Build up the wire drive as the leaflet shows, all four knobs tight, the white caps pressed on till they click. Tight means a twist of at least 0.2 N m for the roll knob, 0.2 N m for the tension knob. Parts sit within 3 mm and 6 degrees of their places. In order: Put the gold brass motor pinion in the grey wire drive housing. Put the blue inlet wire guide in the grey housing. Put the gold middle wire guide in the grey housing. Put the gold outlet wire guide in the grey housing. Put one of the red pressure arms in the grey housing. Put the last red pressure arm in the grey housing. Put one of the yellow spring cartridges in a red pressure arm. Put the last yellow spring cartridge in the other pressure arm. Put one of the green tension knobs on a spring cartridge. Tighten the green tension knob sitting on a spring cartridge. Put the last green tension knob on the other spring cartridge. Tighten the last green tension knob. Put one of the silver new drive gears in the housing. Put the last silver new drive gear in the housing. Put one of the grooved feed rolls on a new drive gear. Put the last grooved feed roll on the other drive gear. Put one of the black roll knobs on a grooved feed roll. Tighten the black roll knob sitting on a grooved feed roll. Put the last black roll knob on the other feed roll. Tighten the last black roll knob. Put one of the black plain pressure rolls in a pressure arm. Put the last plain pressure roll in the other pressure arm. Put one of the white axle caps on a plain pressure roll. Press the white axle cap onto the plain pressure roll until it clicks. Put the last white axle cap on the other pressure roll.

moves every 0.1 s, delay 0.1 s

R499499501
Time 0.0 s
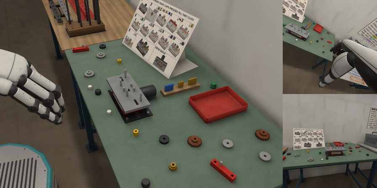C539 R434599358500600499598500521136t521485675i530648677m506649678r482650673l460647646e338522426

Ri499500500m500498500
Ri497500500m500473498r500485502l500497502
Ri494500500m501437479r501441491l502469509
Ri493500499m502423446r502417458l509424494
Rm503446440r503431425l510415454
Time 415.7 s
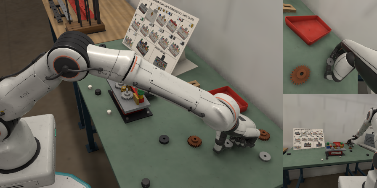C539 R579688408501600499582500557017t524539654i524593656m509562604r486557593l470556584e458586394

Rt502519494i503483493m500500495r500500496l501501496
Ri503482493m500500495r500500496
Rr500501496l500501497
Rm500500496r500501496l500500497
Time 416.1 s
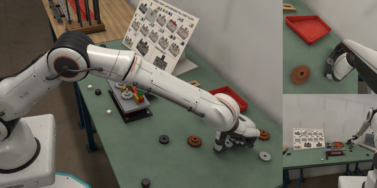C539 R579688408501600499583500557014t525542654i524593656m509561597r486557587l471557578e458586394

Rm500500496r500501496l500501497
hold
Rm500501497r499501497l500501497
hold
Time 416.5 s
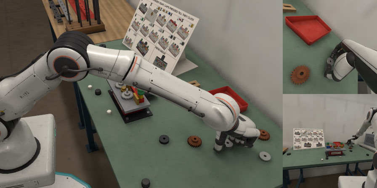C539 R579688408501600499583500557014t525542654i525592656m509561593r486558583l470558575e458586394

Rm500502498r499502497l499501498
hold
hold
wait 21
R499498500
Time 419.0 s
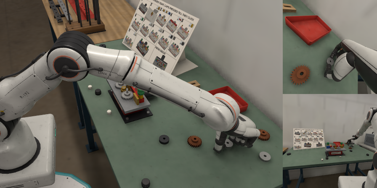C539 R579688408501600499583500557015t525542654i525593656m509563590r485560580l468559572e458586394

R499497500
R499495500
R500494500
R500494500i504481491m500501499r500501499
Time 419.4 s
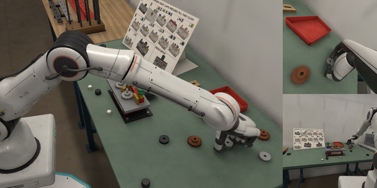C539 R579687408501600499583500556015t525542654i525593656m509563590r485560580l468559572e458585394

R499495501
R499495501
hold
hold
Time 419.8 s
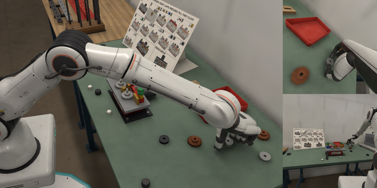C539 R579686408501600499583500556015t525542654i526592656m509564589r485561579l468559572e457585394

hold
R498495500
R496490500500499500500
R494484500
R492480501499498500500
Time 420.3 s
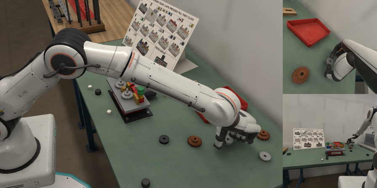C539 R578683408501600499582500557015t525542654i526592656m509564589r486561579l468559572e457584394

R487474503
R482471506500497500500
R476472510500496500500
R470475513500496501500
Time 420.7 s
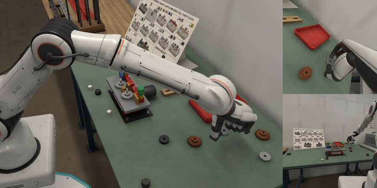C539 R572672410502600499580499560015t525542654i526592656m509564589r486561579l468559572e450578395

R466478513500496501500
R464479512500496501500t503517494
R464480513500496501500
R464480515500496501500
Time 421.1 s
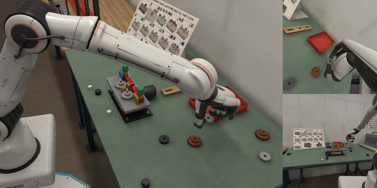C539 R557663416502600498576499565015t525542654i526592656m509564589r486561579l468559572e438568397

R464480516500496501500
R463481515500496502500
R462485515499496502500
R461488517500496501500
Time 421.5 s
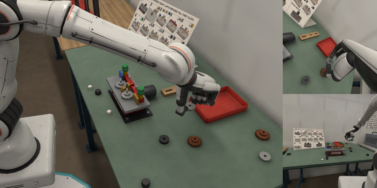C539 R542655423503600498573500569015t526541654i526592656m509564589r486561579l468559572e423560399

R461492518500497501500
R460495517500497502500
R460497517500496502500
R460497516500496501500
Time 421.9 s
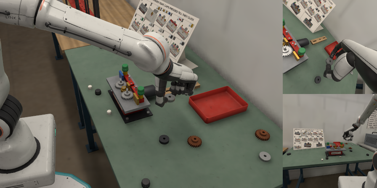C539 R525652430503600497569500572015t526541654i526592656m509564589r486561579l468559572e408556401

R460497517500497501500
R461497517500497501500
R460497517500496501500
R460497517500497501500
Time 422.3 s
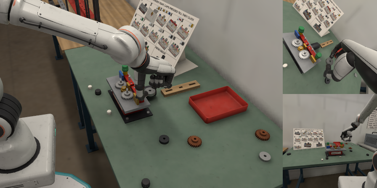C539 R508651438503600497565500576015t526541654i526592656m509564589r486561579l468559572e393554401

R462500518500497501500
R465503521500496501500
R473507524501496502500
R483510525501497502500
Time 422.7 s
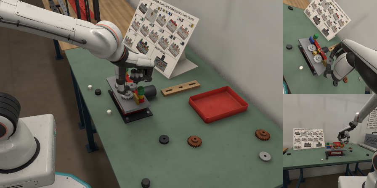C539 R492652447504600497561500579015t526541654i526592656m509564589r486561579l468559572e379555399

R491513522
R495513516
R497511509501499500500
R499508504
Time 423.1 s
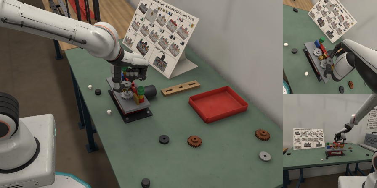C539 R488657456502600497560501580015t526541654i526592656m509564589r486561579l468559572e380555398

hold
hold
R500499499
hold
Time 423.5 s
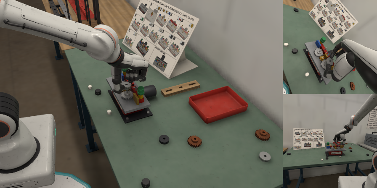C539 R488659456503600497559501581015t526541654i526592656m509564589r486561579l468559572e381555398

hold
hold
R500499499
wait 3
R500501498500501497500
R500502497499502495500
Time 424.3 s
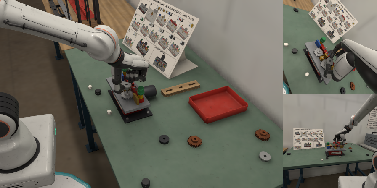C539 R488659456503600497559501581015t526541654i526592656m509564589r486561579l468559572e381555398

R500501498499502496500
R500501499500501498500
hold
hold
